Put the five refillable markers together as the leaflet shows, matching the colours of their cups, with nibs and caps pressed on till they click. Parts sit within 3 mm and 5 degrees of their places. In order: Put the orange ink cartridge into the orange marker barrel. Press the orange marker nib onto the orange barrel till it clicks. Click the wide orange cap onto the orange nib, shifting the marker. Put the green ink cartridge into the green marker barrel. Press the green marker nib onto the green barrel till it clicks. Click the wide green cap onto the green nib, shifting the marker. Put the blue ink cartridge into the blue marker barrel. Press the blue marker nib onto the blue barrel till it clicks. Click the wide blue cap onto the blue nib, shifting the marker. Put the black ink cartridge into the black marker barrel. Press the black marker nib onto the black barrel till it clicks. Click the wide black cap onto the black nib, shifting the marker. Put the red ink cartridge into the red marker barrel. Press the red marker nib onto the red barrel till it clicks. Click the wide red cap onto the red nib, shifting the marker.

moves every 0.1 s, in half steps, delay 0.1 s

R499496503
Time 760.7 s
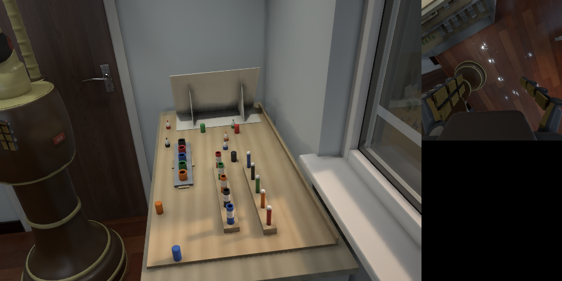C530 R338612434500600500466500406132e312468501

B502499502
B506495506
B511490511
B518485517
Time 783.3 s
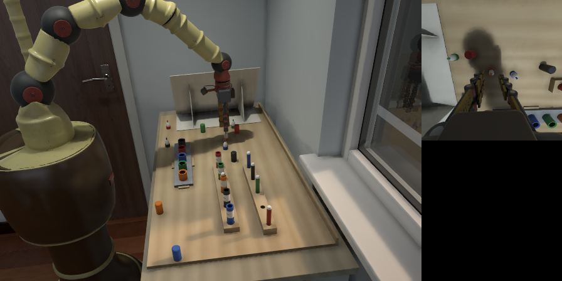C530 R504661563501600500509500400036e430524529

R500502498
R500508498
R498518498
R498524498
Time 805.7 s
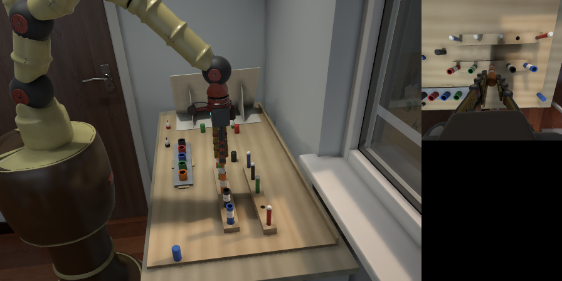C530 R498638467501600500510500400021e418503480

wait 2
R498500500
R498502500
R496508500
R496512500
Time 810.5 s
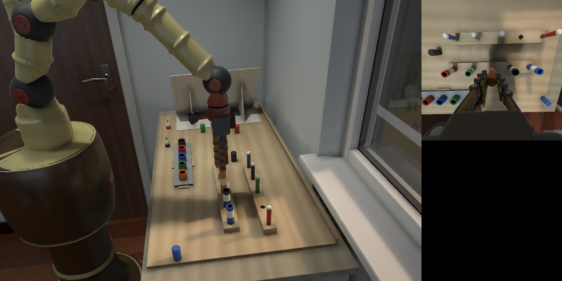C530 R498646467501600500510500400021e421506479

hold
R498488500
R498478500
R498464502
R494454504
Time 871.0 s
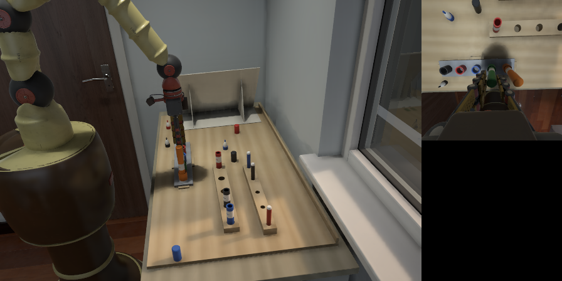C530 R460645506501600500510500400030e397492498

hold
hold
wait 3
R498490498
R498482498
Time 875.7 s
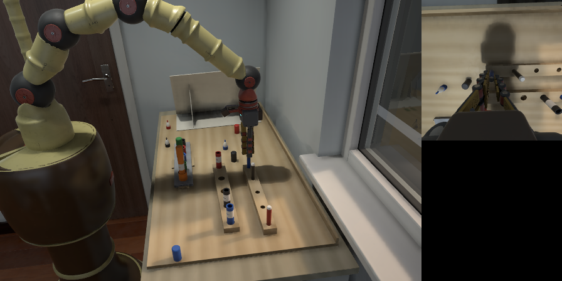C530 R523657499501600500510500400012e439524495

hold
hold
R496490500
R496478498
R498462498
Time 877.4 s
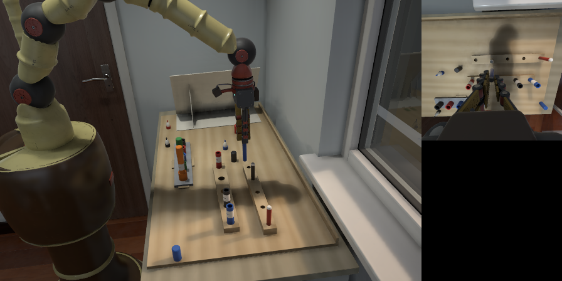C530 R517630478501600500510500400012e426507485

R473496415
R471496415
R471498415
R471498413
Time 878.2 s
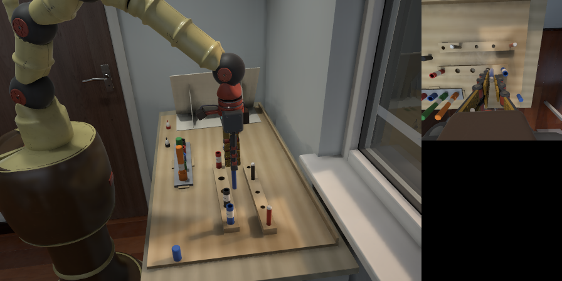C530 R505631441501600500510500400012e420506468

R484504451
R489508468
R493508482
hold
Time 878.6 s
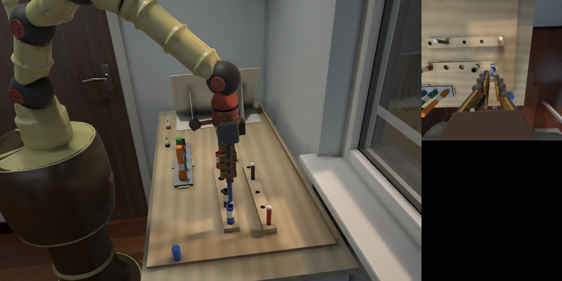C530 R502633430501600500510500400012e419507463

R496498500
hold
hold
hold
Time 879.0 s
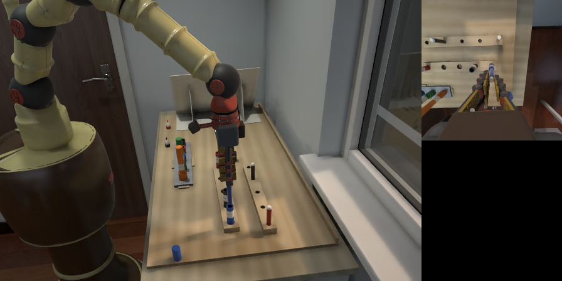C530 R502633429501600500510500400012e420507463

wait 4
R498494504
R498494506
hold
hold
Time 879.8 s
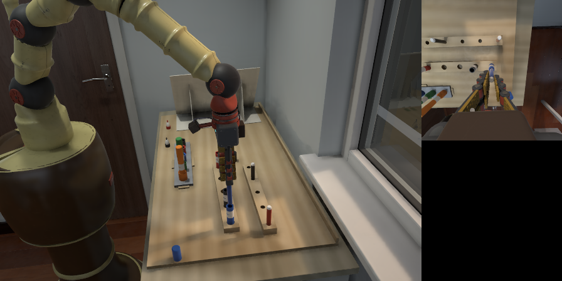C530 R502633429501600500510500400012e419507463

hold
R496500502
R494502502
R496504502
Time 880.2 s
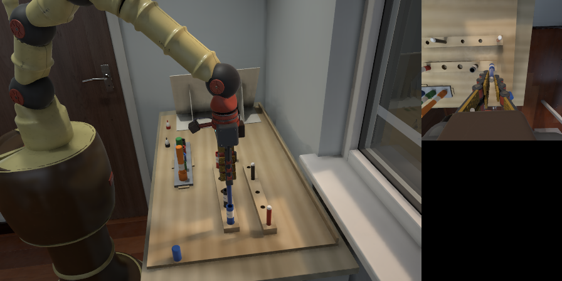C530 R502634430501600500510500400012e420507463

R498504502
R498506502
R498508502
R496510502
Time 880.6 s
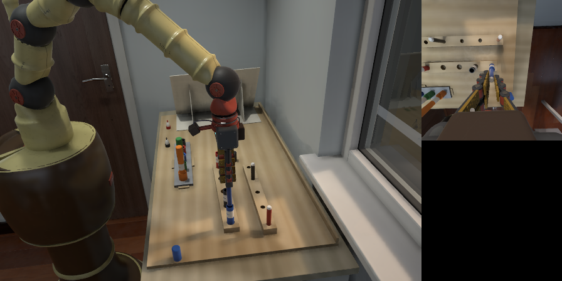C530 R502635430501600500510500400012e420508463

R496512502
R496516502
R498518502
R498524502
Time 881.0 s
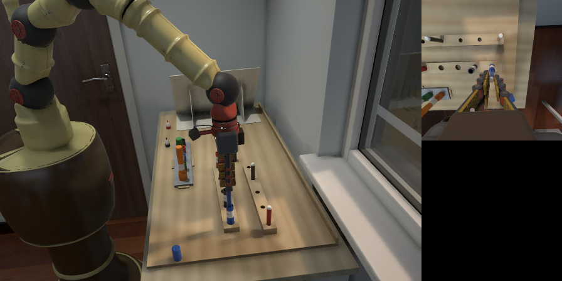C530 R501639430501600500510500400012e421509462

R498526502
R498530502
R498530500
R498530500
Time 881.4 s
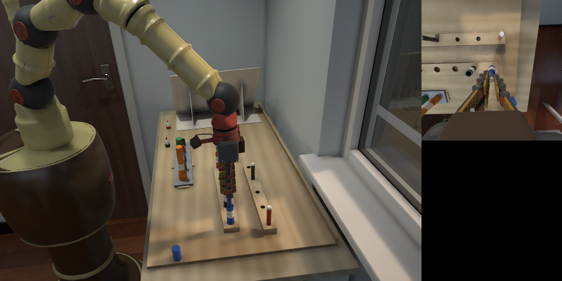C530 R501646429501600500510500400012e423512461

R498528502
R498524502
R496520502
R496512502
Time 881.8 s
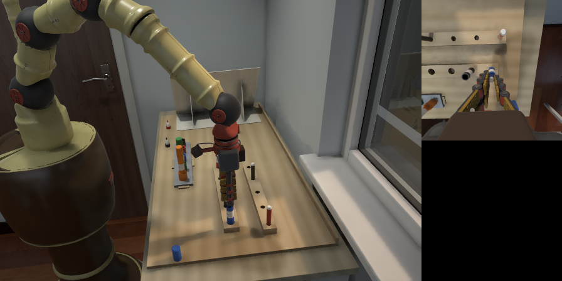C530 R502652429501600500510500400012e426516460

R498506502
R498500502
hold
hold
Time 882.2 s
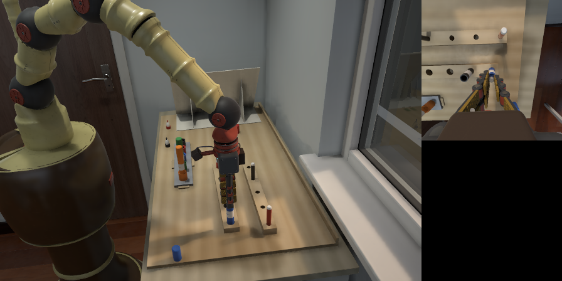C530 R501654429501600500510500400012e427517460

R498496502
hold
hold
R498496502500500500524
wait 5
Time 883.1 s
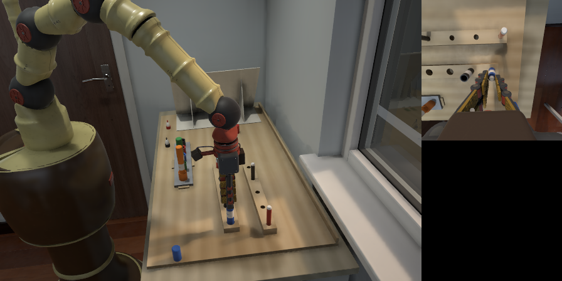C530 R501654429501600500510500400021e427517460

hold
hold
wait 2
R498490502
R498484502
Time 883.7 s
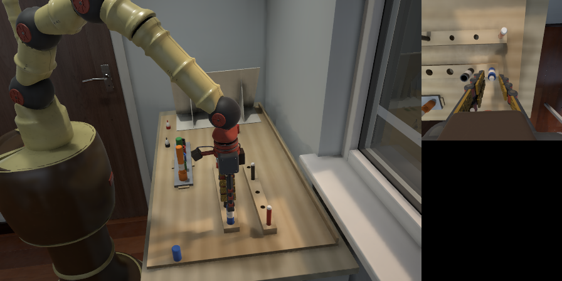C530 R501654429501600500510500400036e427517460

R498474502
R498468502
R498458506
R497456516
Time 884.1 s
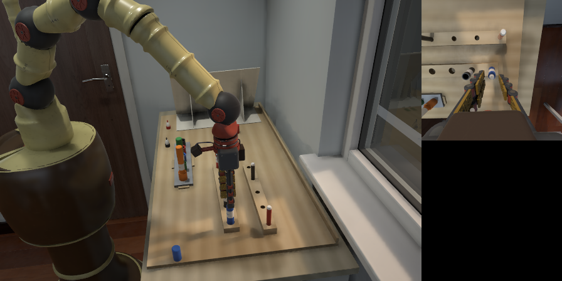C530 R502650429501600500510500400036e425515461

R499464538
R498478560
R499490580
R497496588
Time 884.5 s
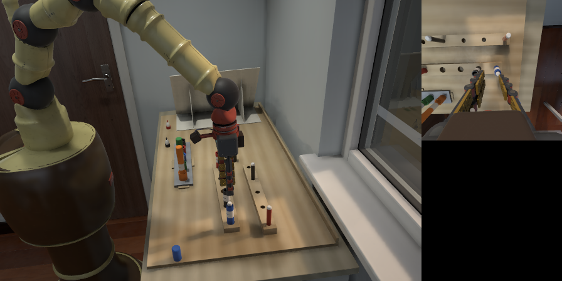C530 R502643436501600500510500400036e423510465

R498498594
R498498596
R500496596
R496498596
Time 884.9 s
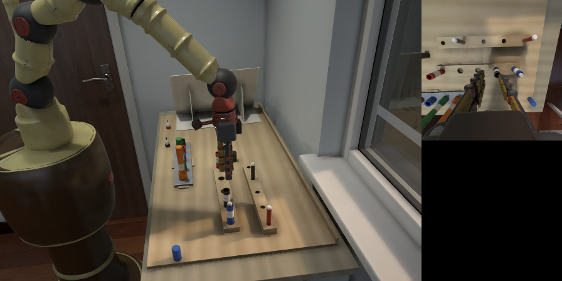C530 R502644455501600499509499400036e422508474

R498498596502500500500
R498498596
R498498596
R496498596
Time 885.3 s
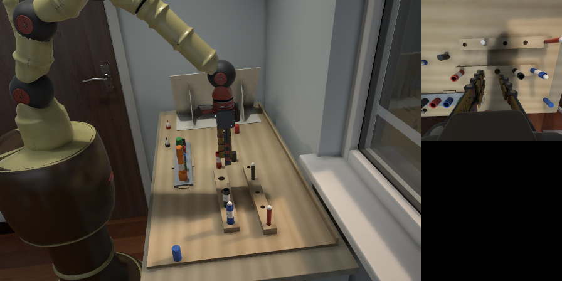C530 R502644478501600499509499400036e422506486

R496498596
R496500594
R499500592
R499500592
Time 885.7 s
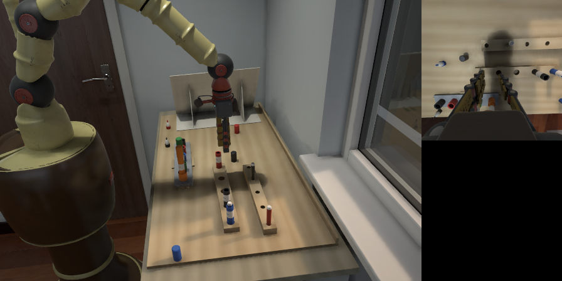C530 R501644496501600499509499400036e422506494

R499502592
R499506592
R499514590
R499522588
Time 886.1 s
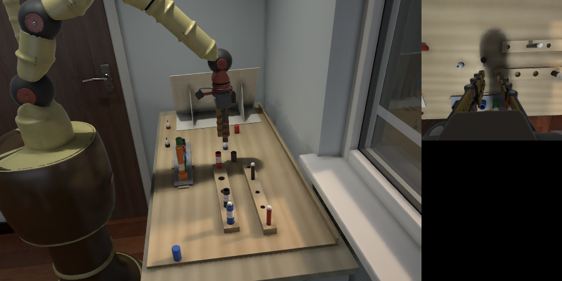C530 R502646515501600499509499400036e423508503

R501526586
R501528584
R501538576
R500548564
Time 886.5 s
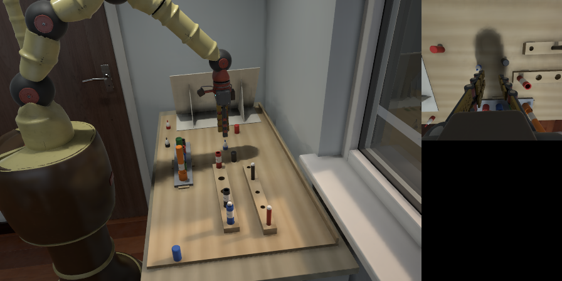C530 R502651534501600499509499400036e426513513

R498558542
R499560522
R500558506
R498548500
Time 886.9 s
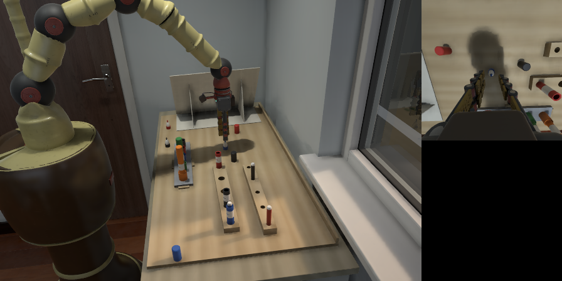C530 R502663545501600499509499400036e430521520

R498540498
R498530498
R498522498
R498512498
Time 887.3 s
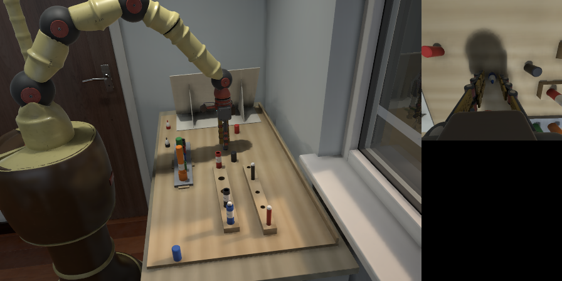C530 R503674545501600500509500400036e434528521

hold
hold
hold
R498498498
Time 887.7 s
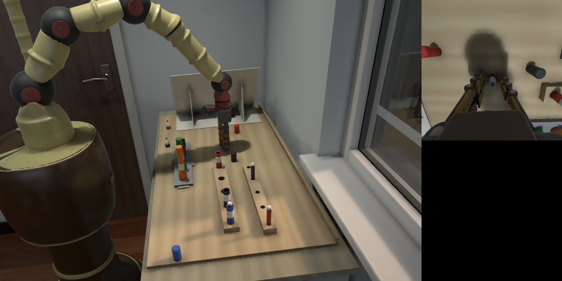C530 R502675545501600500509500400036e434529521

hold
hold
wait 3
R498496496
R498496494
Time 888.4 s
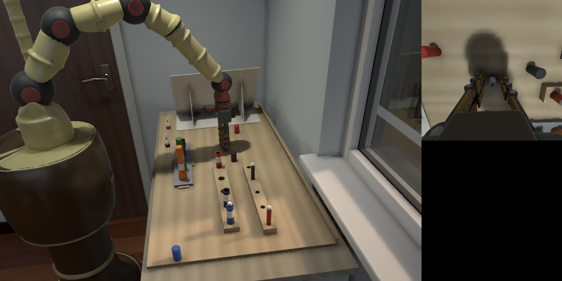C530 R503675545501600500509500400036e435529521

hold
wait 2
R498496498500500500477
R496496496
hold
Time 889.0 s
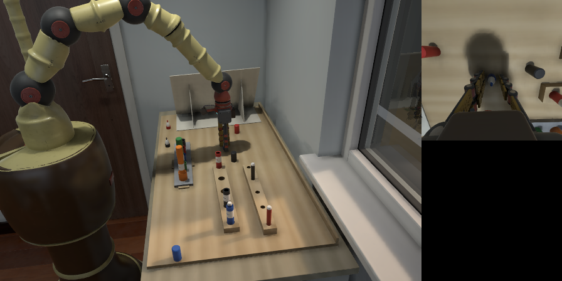C530 R503675545501600500509500400036e435529521

hold
hold
hold
hold
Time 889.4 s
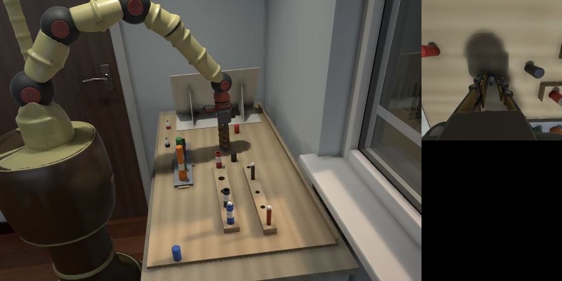C530 R502675544501600500509500400021e434528521

hold
hold
hold
R498496498500500500490
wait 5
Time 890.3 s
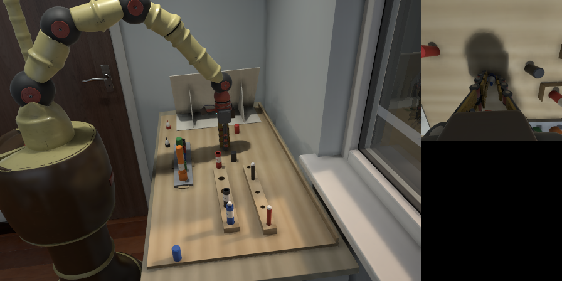C530 R502675544501600500509500400020e434529521

hold
R498490498
R500480498
R500466498
R498454498
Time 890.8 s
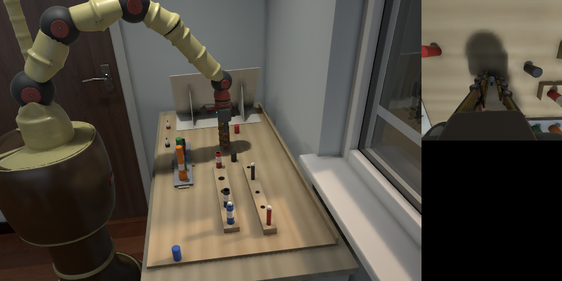C530 R503673544501600500509500400020e434528520

R498440498
R498430494
R497424476
R496426454
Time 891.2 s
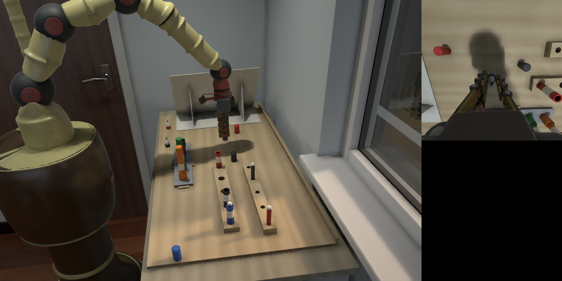C530 R502661544501600500509500400020e430520519

R495436432
R495450418
R495458412
R495462412
